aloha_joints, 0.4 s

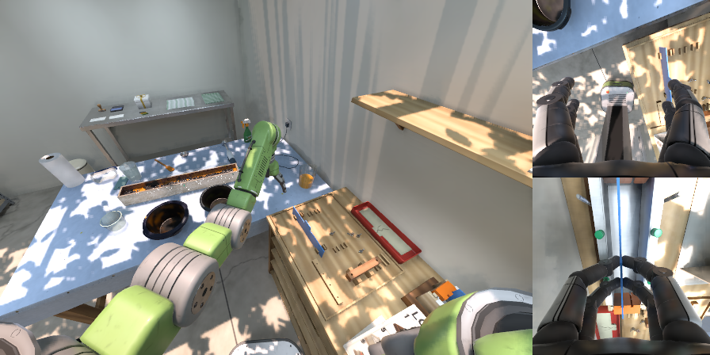R joints 84 15 59 29 131 132 -63, 133 -710 179, -1 3 -100, -35 94 3, 0, tips 19 -6 146, 18 7 146, -18 7 146, -18 -6 146. L joints -23 66 -12 62 109 160 -138, 635 -38 293, 0 0 -100, 0 -100 0, 126, tips 18 74 147, 18 -74 147, -18 -74 147, -18 74 147. Torso joints 839. Base. Camera 116 -9 841, 73 -4 -68, -6 -100 0
[-0.398, 1.157, -0.204, 1.091, 1.908, 2.796, -2.407, 1.00, 0.018, 0.074, 0.147, 0.018, -0.074, 0.147, -0.018, -0.074, 0.147, -0.018, 0.074, 0.147, 1.468, 0.257, 1.027, 0.513, 2.288, 2.304, -1.100, 0.00, 0.019, -0.006, 0.146, 0.018, 0.007, 0.146, -0.018, 0.007, 0.146, -0.018, -0.006, 0.146, 0.839, 0.000, 0.000, 0.000]

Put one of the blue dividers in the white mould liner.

[-0.398, 1.157, -0.204, 1.091, 1.907, 2.796, -2.407, 1.00, 0.018, 0.074, 0.147, 0.018, -0.074, 0.147, -0.018, -0.074, 0.147, -0.018, 0.074, 0.147, 1.469, 0.253, 1.000, 0.528, 2.308, 2.274, -1.082, 0.00, 0.019, 0.009, 0.137, 0.018, -0.017, 0.133, -0.018, -0.017, 0.133, -0.018, 0.019, 0.131, 0.839, 0.000, 0.000, 0.000]
